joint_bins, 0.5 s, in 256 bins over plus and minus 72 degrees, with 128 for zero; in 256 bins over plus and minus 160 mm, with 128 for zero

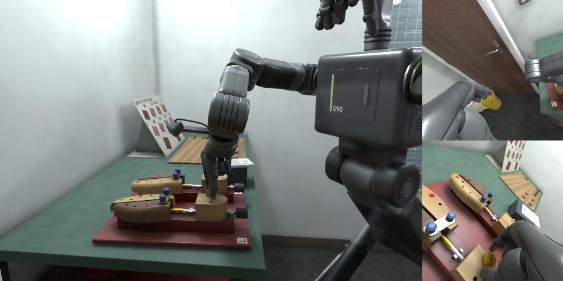R joints 99 -11 -117 54 102 -107 161, 495 -6 102, -1 0 -100, -20 -98 0, 19, tips 16 23 124, 15 69 126, 6 44 64, -10 42 57, -22 41 52. L joints 135 55 -80 117 98 -105 67, 358 226 445, 0 0 -100, -100 -10 0, 96, tips 15 12 123, 21 -106 124, 4 -106 125, -13 -107 122, -28 -104 102. Torso joints 298. Base. Camera 736 569 361, -38 -90 -22, -92 39 0

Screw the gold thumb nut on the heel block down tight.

127 156 142 186 69 151 69 54 127 129 128 128 128 128 128 128 133 128 127 132 128 127 132 128 128 128 128 128 128 128 255 128 128 128 128 128 128 128 128 128 128 128 128 128 128 128 128 128 128 128
